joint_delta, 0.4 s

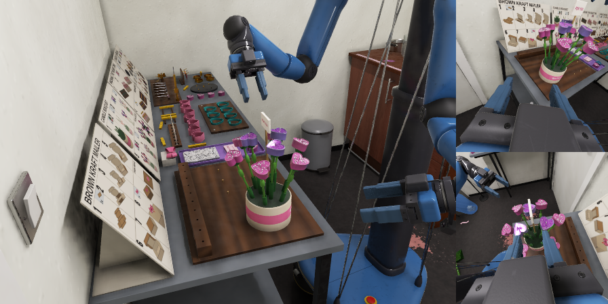R joints -11 20 109 47 -103 -49, 526 33 350, 11 75 -65, 99 -14 0, 40. L joints 57 4 91 70 -103 -90, 438 391 205, 66 -66 -36, -71 -71 0, 73. Torso joints 839. Base. Camera 899 829 660, -30 -83 -48, -93 37 -6

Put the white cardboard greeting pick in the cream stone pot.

R607451522601489438540 B500500500
